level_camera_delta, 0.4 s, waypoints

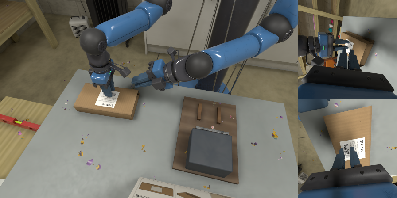R -167 540 428, -1 100 -1, -19 -1 -98, 20. L -56 483 422, -85 50 18, 49 87 -11, 10. Base. Camera 1385, -2 81 58, 100 3 0

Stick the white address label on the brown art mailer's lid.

R501518499501499499500 L499501499500499500500 B500500500
